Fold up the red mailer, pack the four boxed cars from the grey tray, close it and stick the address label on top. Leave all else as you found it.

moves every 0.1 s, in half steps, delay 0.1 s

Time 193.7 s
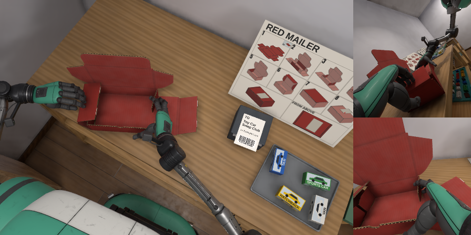C570 R476728331431564534541495591096t515472614i529621615m502627612r487617616l472614595e554706227 L423720338567575498426567502040t515481624i521426625m504426625r487425622l473424609e368701262

L552494504501500534500
L548498502501500539500
R499524504 L542504502501500539500
L531518503501500539500
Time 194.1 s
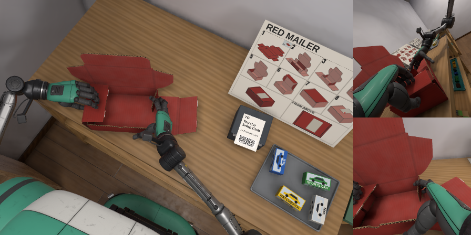C570 R476728331431564534540495591096t515472614i529621615m502628612r487617616l472614595e554706227 L432719338547588498412547502042t515483624i521426625m504425625r487425622l473424609e364696266

L520532503501500539500t500496500e480464527
R499524504 L516540504501500534500t501491499i500503500m500501500r500505500l500504500e482468526
L514540503500500530500t501489499r500506500l500505500
L512538502500500523500t501488499i500504500m500502500
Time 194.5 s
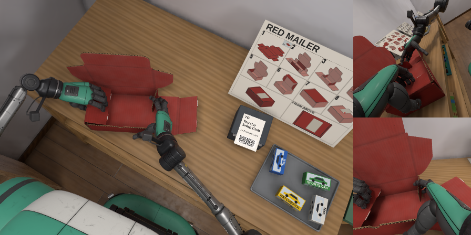C570 R476728331431564534541495591096t515472614i529621615m501628611r487617616l472614595e554707227 L435725338522597499403522503043t515484624i521427625m504426625r487428622l473426609e361689271

L508532501500500517500t501489498i500504499m500502499
L506524502t501487498m500502499r500502499l500501500
Lt502486498
Lt502488499m500501500
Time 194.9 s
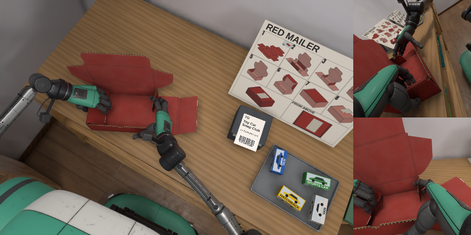C570 R476728331431564534541496591096t515472614i529621615m501628611r487617616l472614595e554707227 L435730338511599500401511503038t514483624i521431624m504428624r487432621l473429609e361687273

L506506502t501490499i500499500
Lt501492500i500498501m500499501
L504508501498500499500t502482497i500503500m500502500r500501500
L499512502497500501500t502480497i499505499
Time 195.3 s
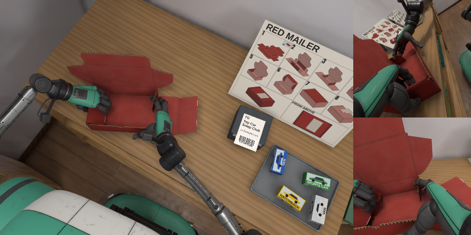C570 R476728331431564534540496591096t515472614i529621615m501628612r487617616l472614595e554707227 L435730338511599500401511503039t514484624i521430625m504428625r487432621l473429609e361687273

L495516502499500504500t502478496i499508498m500504499l500502500
L492518504499500504500t502479496m500503499r500501500
L492518504499500504500t502481496i500506499r500502500
L490516503t502481495i500508498m500504499l500503500
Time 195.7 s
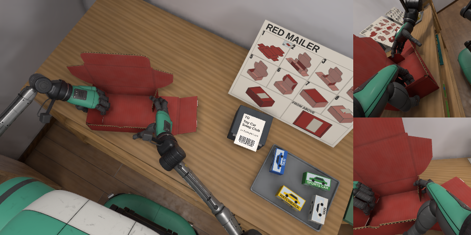C570 R476728331431564534540496591096t515472614i529621615m501628612r487617616l472614595e554707227 L433731338508600500400508502026t515475623i520434624m504432624r487433621l473430609e360687273

L490516503499500504500t502481496i500510498m500504500r500502500
L490516505499500504500t502482495i500512497m500505499r501504499l500503500
L490516505499500504500i500513497m500506499l500502500
Lt502483495i500515496m500508498r500505499l500503500
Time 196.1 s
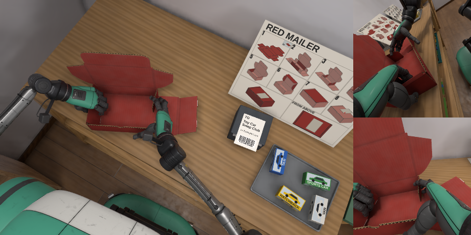C570 R476728331431564534540496591096t515472614i529621615m501628612r487617616l472614595e554707227 L431732338505600500400505503017t515467622i521435624m504434624r488434621l473434609e360686273

Lt502483495i499515495m500508498
Lt502483495i499515495m500508498r500505499l500502500
Lt502481494i499516495m500508498r501505499l500502500
Lt502480493i500517494m500509497
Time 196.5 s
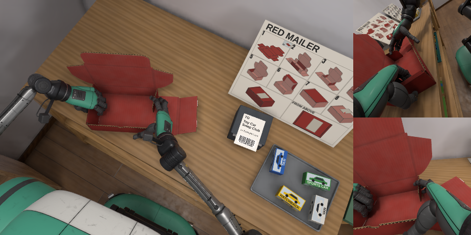C570 R476728331431564534540495591096t515472614i529621615m501628612r487617616l472614595e554707227 L431733338505600500400505503014t515466622i521437624m504436624r487436621l473436609e360686273

Lt502479493i499517494m501509497r500505498l500502500
Lt502478492i499518493m501510496r500506498
Lt502477491
Lt503476491i500518493l500502500
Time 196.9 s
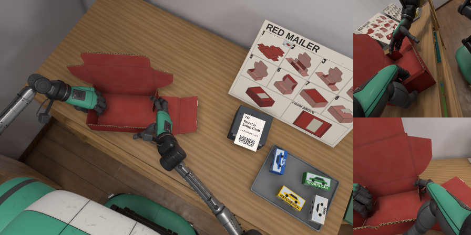C570 R476728331431564534540495591096t515472614i529621615m501628612r487617616l472614595e554707227 L431733338505600500400505503012t515465622i521439624m504438624r487437621l473438609e360686273

Lt503475490i499519493m500510496
hold
Lt503474489i499519492r501506498l500502499
Lt503473488i500520491m500511495
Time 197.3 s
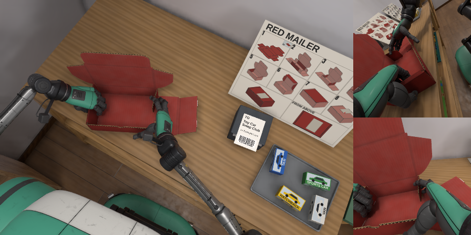C570 R476728331431564534540496591096t515472614i529621615m501628612r487617616l472614595e554707227 L431733338505600500400505503011t515465622i520439625m504438624r488438621l473439609e360686273

L499512504
L499516504498500506500t504472487i500520491r500506498
L501520504499500510500
L501524504499500515500
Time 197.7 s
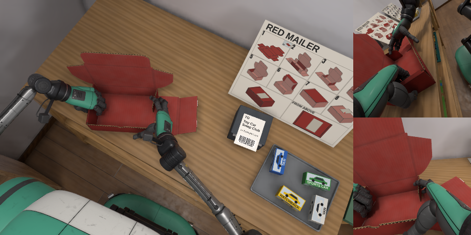C570 R476728331431564534540496591096t515472614i529621615m501628611r487617616l472614595e554707227 L431733338502600500400502503008t515463622i522441624m503439624r488439621l473439609e360685274

L503526503499500515500
L503528503497500514500
L502528501497500514500t504470485i497513494m501504498r500501500
hold
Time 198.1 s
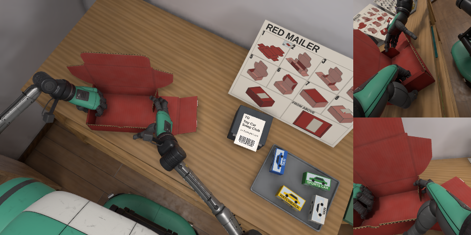C570 R476728331431564534540496591096t515472614i529621615m501628611r487617616l472614595e554707227 L431734339493600501400493503004t516464622i523445622m504443622r488442619l473440608e360683278

hold
L499524502497500501500
hold
L501524503
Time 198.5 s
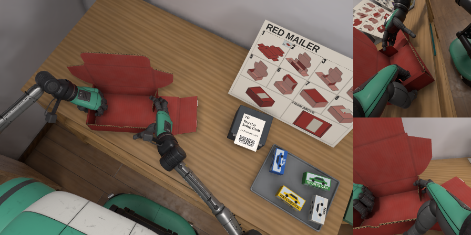C570 R476728331431564534540496591096t515472614i529621615m501628611r487617616l472614595e554707227 L430734339489599501401489503003t515463621i521445622m504443621r488442620l473440608e360682278

hold
hold
L504528501496500505500
L506532502498500512500
L506534502497500514500
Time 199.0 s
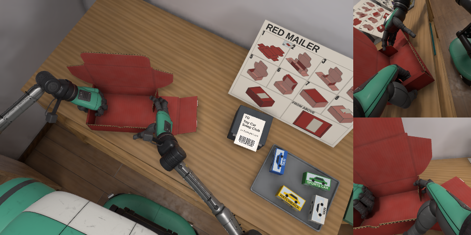C570 R476728331431564534540496591096t515472614i529621615m501628611r487617616l472614595e554707227 L431734339487599501401487502003t515463621i521445622m505444621r488442620l473440608e361682279

Rm503494503 L506532502497500514500
L504528501497500509500
L502528501
hold
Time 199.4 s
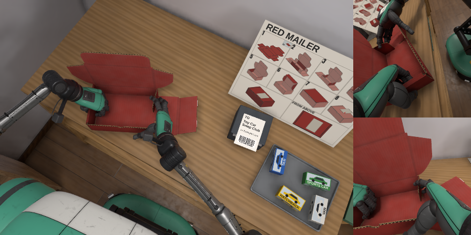C570 R476728331431564534540496591096t515472614i529621615m501628611r487617616l472614595e554707227 L431736339479598501402479502003t515464622i521446621m505444621r488442620l473440608e362682281

hold
R496516505
R496510505
R496500505
R497488503i494499500
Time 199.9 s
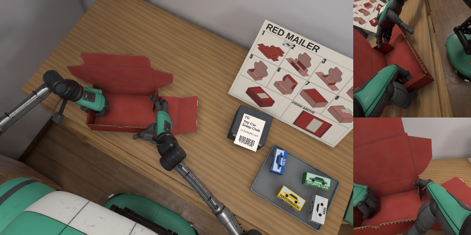C570 R476727331430564533540497591096t515472614i528621615m500628611r487617616l472614595e554706228 L431736339479598501402479502003t515464622i521446621m505444621r488442620l473440608e362682281

R497462501495498502500t500499499i494500500m503495503r500502499l500502499e514482514
R496438501498496499500t500503501i495497502m504495503r500497502l500497502e517472523
R482438496500488489500t500509505i497492505m503491506r500495503l500495504
R468458489502480477500t500512507i499488508m502488509r500494503l500494504
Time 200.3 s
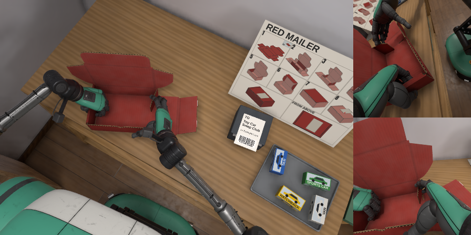C570 R476719331430564531539498592096t515474615i522619616m503623614r487616617l472611598e557702232 L431736339479598501402479502003t515464622i521446621m505444621r488442620l473440608e362682281

R459478485502474471500t500510506i499488507m501488508r500494503l499495503
R457488484502474471500t500507504i500495503m500488507r500495503
R457494484502474471500t500505503i500496502m500494503r500496502
R455494484502476471500t500504501i500497501m500499500
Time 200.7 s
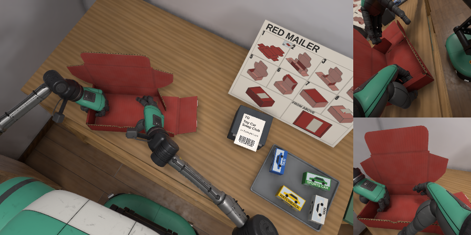C570 R468715326440577521522491597096t515485622i521608623m504609624r487609621l472605601e556697240 L431736339479598501402479502003t515464622i521446621m505444621r488442620l473440608e362682281

R455494484502476471500t500514503i500491503m500497500r500499501
R454496481503476469500t501500500i500499500m500499501l500500501
R455498482503474469500t500497499
R454498481500476470500i500504499e475466546
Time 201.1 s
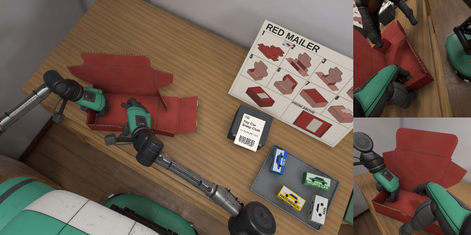C570 R459714322455588514503486599096t515492624i521603625m504607625r487607622l471605602e552692248 L431736339479598501402479502003t515464622i521446621m505444621r488442620l473440608e362682281

R455498484500476470500
R453498483502476471500t500499500
R453498483502476471500
R453498483502476471500
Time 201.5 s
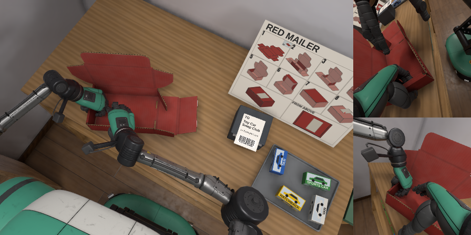C570 R449713317474596508481486597096t515488623i521606624m504607625r487607622l472604602e545685257 L431736339479598501402479502003t515464622i521446621m505444621r488442620l473440608e362682281

R455496484503474469500
R457498483502476471500e458452540
R465498485502480475500e468444537
R476500491500486481500e473456527
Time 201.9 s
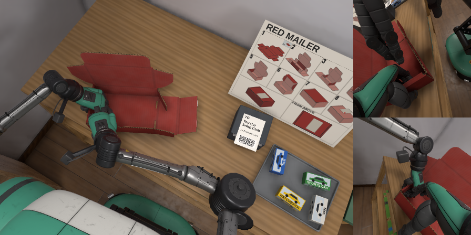C570 R441713313493599508463490592096t515488623i521606624m504607625r487607622l472604602e537677265 L431736339479598501402479502003t515464622i521446621m505444621r488442620l473440608e362682281

R488500498499492491500e485478514
R495500502499496497500e494494504
hold
hold
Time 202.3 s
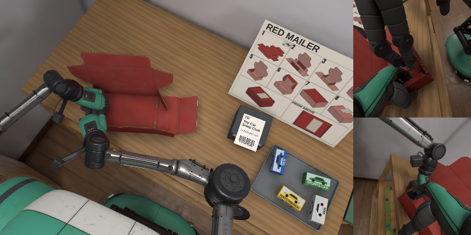C570 R439712312497600507459492591096t515488623i521606624m504607625r487607622l472604602e535674267 L431736339479598501402479502003t515464622i521446621m505444621r488442620l473440608e362682281

hold
hold
hold
R503502503
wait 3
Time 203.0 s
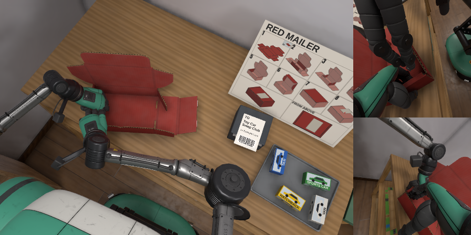C570 R440712312497600507459492591096t515488623i521606624m504607625r487607622l472604602e535674267 L431736339479598501402479502003t515464622i521446621m505444621r488442620l473440608e362682281

Rm500498500
Ri498500500m500482499r500491501l500498501
Ri496500500m500455487r500461496l501483506
Ri495500499m502444463r502437470l506450499
Rm502460455r503447450l508438473
Rm502482468r502474454l505457455
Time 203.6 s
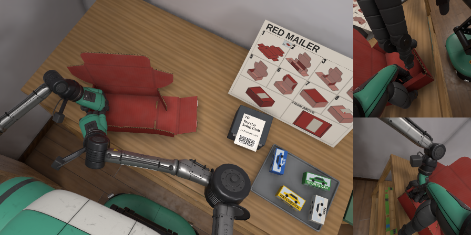C570 R440712312497600507459492591074t515488623i516605624m505548592r489544594l476554601e535674267 L431736339479598501402479502003t515464622i521446621m505444621r488442620l473440608e362682281

Rr501495476
Rm500498493l501499483
Rm500500495r500500498l501500497
Rr500500498l500500498
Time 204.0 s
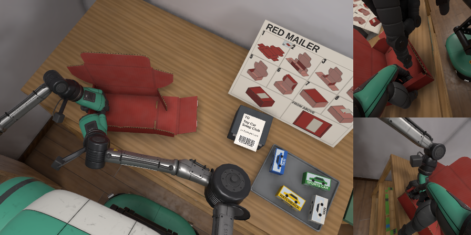C570 R440712312497600507459492591072t515488623i516606623m506543576r490539570l479539563e535674267 L431736339479598501402479502003t515464622i521446621m505444621r488442620l473440608e362682281

Rr500500498l500500498
Rr500500498
Rl500500498
Rr500501499
Rr500501499
Rl500500499
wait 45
R489512513
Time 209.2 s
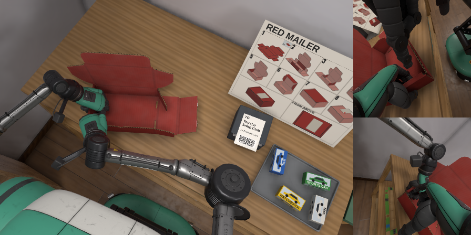C570 R440712312497600507459492591072t515488623i516606623m506544575r490540567l478539560e535674267 L431736339479598501402479502003t515464622i521446621m505444621r488442620l473440608e362682281

R477524522
R479530522
R489528517
R499522510
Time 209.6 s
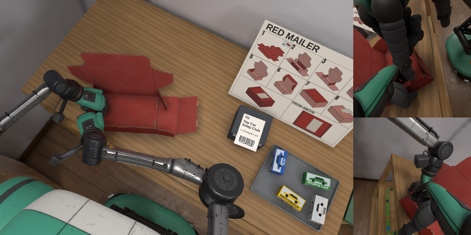C570 R436718315497600507459492591072t515488623i516606623m506544575r490540567l478539560e531676267 L431736339479598501402479502003t515464622i521446621m505444621r488442620l473440608e362682281

R502518505
R503514503
R501512503
Ri499499501
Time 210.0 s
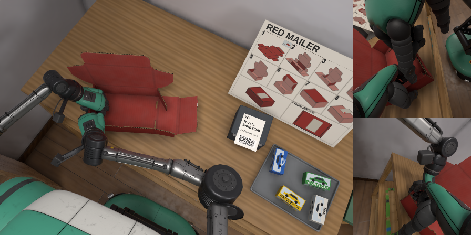C570 R436719315496600508459491591073t515488623i516607623m506544575r490540567l478539560e531677266 L431736339479598501402479502003t515464622i521446621m505444621r488442620l473440608e362682281

R502508505i499498501
hold
Ri500497501
Ri500497501
Ri499496501
hold
Ri499496501
Ri499495501
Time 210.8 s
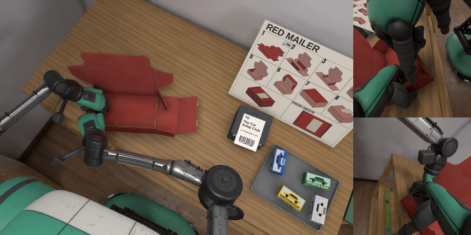C570 R436719316496600509458491590072t515488623i515606623m506544575r490540567l478539560e531677266 L431736339479598501402479502003t515464622i521446621m505444621r488442620l473440608e362682281

Ri499493502
Ri499492502
Ri499490503
Ri499489503
Ri499488503
Ri500487503
Ri500487503
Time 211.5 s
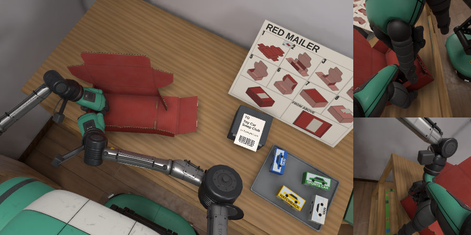C570 R436719316496600509458490590071t515488623i516603624m506544575r490540567l478539560e531677266 L431736339479598501402479502003t515464622i521446621m505444621r488442620l473440608e362682281

hold
Ri499487503
hold
hold
hold
hold
hold
hold
hold
hold
hold
hold
hold
hold
hold
hold
hold
hold
hold
hold
Ri499488503
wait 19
L500520500t504472486i499509497m500501500
L500518500t503477490i499506499m500500501r500500501
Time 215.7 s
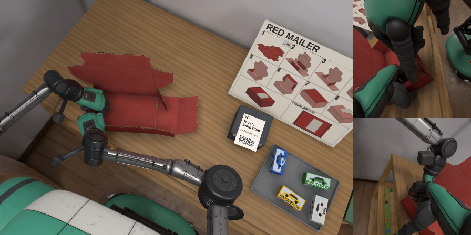C570 R436719316496600509458490590071t515488623i515603624m506544575r490540567l478539560e531677266 L431736339479598501402479502004t515464622i521446621m505444621r488442620l473440608e362682281

L499516502t502481493i499504500m500499502r500499501l500499501
L499514502t502484495i499503500m500498502
R504516499 Lt502486495i500502500r500501500
R506520500 L499514502t502487496i500501500r500501500l500501500
R506524500 Lt502488496m500498501
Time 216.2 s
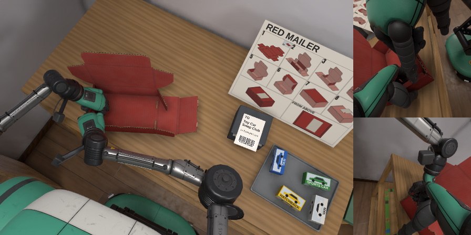C570 R436719316496599509458490590071t515488623i515603624m506544575r490540567l478539560e531677266 L431736339479598501402479502005t515465622i521445622m505443623r488442621l473439609e362682281

R506528500 Lt501489496i499500500
R506532502 Lt501486496i500503500m500501501l500501500
R508534503
R508532503i500486503 Lm500500501
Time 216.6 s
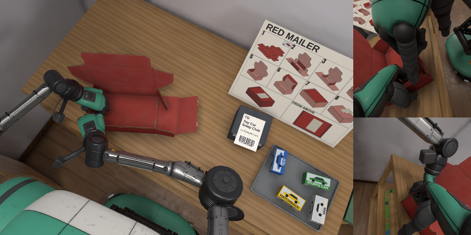C570 R435720316494599511458488590072t515488623i515605624m506544575r490540567l478539560e531678266 L431736339479598501402479502005t515465623i521446622m505443623r488443621l473440609e362682281

Li500502500l500501500
hold
Lt501488496
Ri496490502
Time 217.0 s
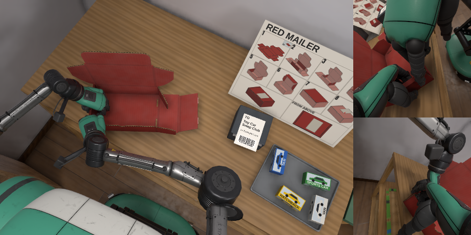C570 R435723316496600509458490590070t515488623i518601625m506544575r490540567l478539560e531679266 L432736339480598501402480502005t516464623i521444623m505443623r488443621l473441609e362682281

hold
Ri495490502
hold
hold
Ri495489501
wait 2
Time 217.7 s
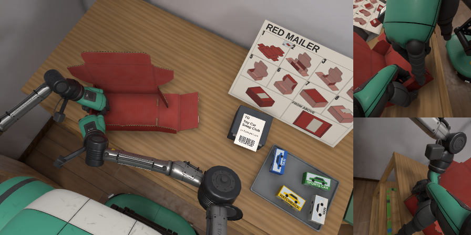C570 R435723315496600508457491590070t515488623i516601625m506544575r490540567l478539560e530678266 L432736339480598500402480502005t516464623i521444623m505443624r488443621l473441609e362682281

hold
Ri495490502
hold
hold
hold
Ll500501500
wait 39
Lt500489496m500501499
L496518501499500502500t501483494i499507498m500503499r500501500l500501500
L497520501500494500500t503471486i499514495m500506497r500502499
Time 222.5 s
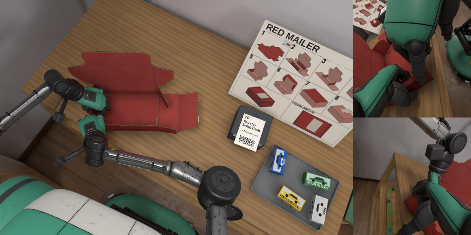C570 R435723315496600508457491590070t515488623i515601625m506544575r490540567l478539560e530678266 L432736339480598501402480502005t516464623i521444623m505443623r488443621l473443609e362682281

R509504503 L499522502498492499500t504466482i499515494m500507497r500503499l500502499
R509494505 L499522502498494499500t505465481i499516493m500507497
R505484504498506499500 L497524501
R500472500502516501500e491488507
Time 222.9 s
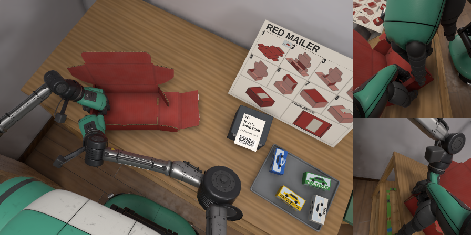C570 R435722315496600507458492590068t515488623i514598626m506544575r490540567l478539560e530678266 L433736339482598500402482498003t516463623i521446623m504444623r488444620l473445608e362683281

R499466496504522501500 Lm500507498
R506474500i497496500
R514488503500508500500i499499500
R511502504i501508498
